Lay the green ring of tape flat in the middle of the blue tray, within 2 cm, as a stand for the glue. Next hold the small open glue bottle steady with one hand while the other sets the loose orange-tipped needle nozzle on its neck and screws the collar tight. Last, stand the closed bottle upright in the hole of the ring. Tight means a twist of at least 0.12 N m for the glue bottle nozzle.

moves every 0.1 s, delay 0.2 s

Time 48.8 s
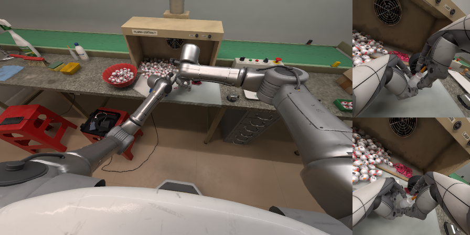C555 R523613405500600501538499592025t514522634i516579635m507548574r489545567e585560325 L522622406586552496496500400015t515472634i518431636m507452567r489453560e437622306

R500471499499492500500r500499502e505481502 L500497499t501479494
R501459499499489500500m500500501e509473501 L498487499t501479494
R501454496499486500500m500500501e511473500 L495476498t501479494
R506460489499484500500e520478496 L486472497t501479494
R510473480500483500500 L477474497t501479494e481493506
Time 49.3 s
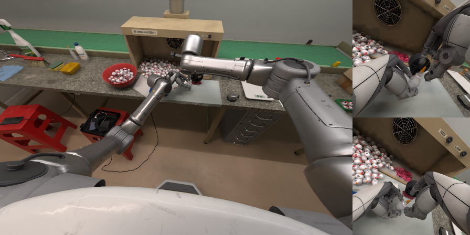C555 R523602405500600500528500596024t514523634i516579635m507547580r489543571e588552325 L522620406586551496496500400015t515472634i517431636m507452567r489453560e437622307

R514484474500482500500 L466483497t501479494
R516489471499481500500 L459492495t501479494
R517493468499481500500 L455498495t502479494i502519494
R516492469499481501500 L454499495t502479494
R514494473498484501500 L454498495t502479494
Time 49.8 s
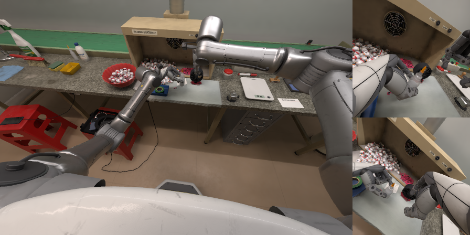C555 R529589395501600501496499600024t514523634i516579635m507547580r489543572e605544320 L508610404586552497496500400015t515472634i517431636m507452567r489453560e426620307

R511496479499487500500 L455499495t502479494
R506498488499493500500 L456500495t502479494
R503499495 L458501496t502479494
L468505497t502479494
L480509497t502479494
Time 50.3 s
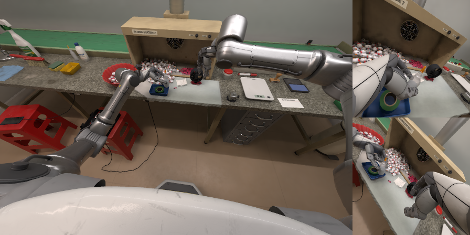C555 R535586383501600501471500596024t514523634i516579635m507547580r489543572e618543312 L483610402586552497496500400015t515472634i517430636m507452567r489453560e408618301

L490507498t502479494
L497502499t502479494
Lt502479494
Lt502479494
Lt502479494
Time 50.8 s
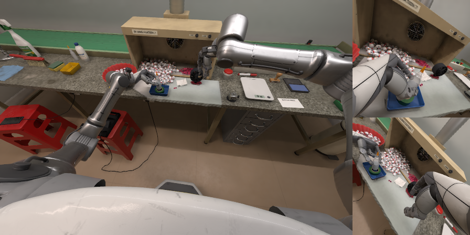C555 R535586383501600500471501596024t514523634i516579635m507547580r489543572e619543311 L473613401586551496496500400015t515472634i517430636m507452567r489453560e402617297

Lt502479494
Lt502479494
Lt502479494
Lt502479494
R501499499500499500500 L501499499t502479494
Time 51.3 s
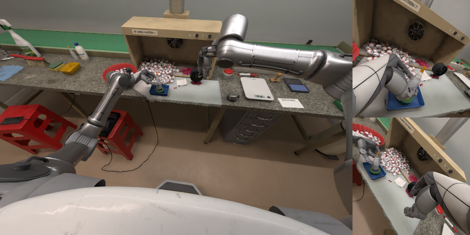C555 R535586383501600500471501596024t514523634i516579635m507547580r489543572e619543311 L473613401586551496496500400015t515472634i517430636m507452567r489453560e402617297

Lt502479494
L501498499t502479494
R501500499 Lt502479494
Lt502479494
L501500499t502479494
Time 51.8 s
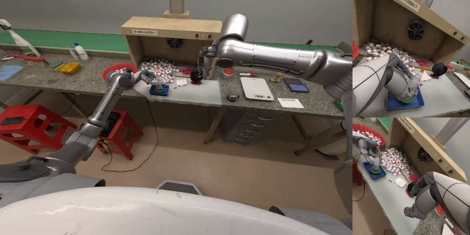C555 R535586383501600499470501595024t514523634i516579635m507547580r489543572e619543311 L473613401586551496496500400015t515472634i517430636m507452567r489453560e402617297

L501502500499500501500t502479494
L501503501498500501500t502479494
L501503501t502479494
L501504500499500501500t502479494
L500504499t502479494
